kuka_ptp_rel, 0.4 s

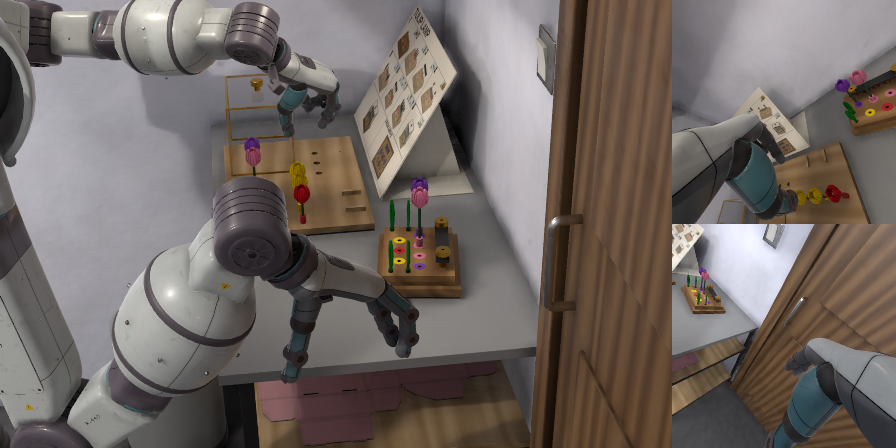R joints 17 1 38 141 22 -114 -24, 418 -406 257, 0 0 -100, 100 0 0, 119, tips 21 -13 152, 30 130 154, 6 130 155. L joints 55 52 -54 111 24 -86 45, 685 318 218, -1 34 -94, -100 -6 -1, 29, tips 21 -24 153, 22 -92 155, 9 -55 92. Torso joints 552. Base. Camera -42 -1424 1068, 36 80 -49, 90 -42 -3

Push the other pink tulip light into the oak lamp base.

R: PTP_REL {A1 0.03, A2 0.02, A3 0.01, A4 -0.06, A5 0.00, A6 0.01, A7 -0.01}
L: PTP_REL {A1 -5.96, A2 10.43, A3 0.89, A4 3.28, A5 -0.06, A6 6.98, A7 0.09}
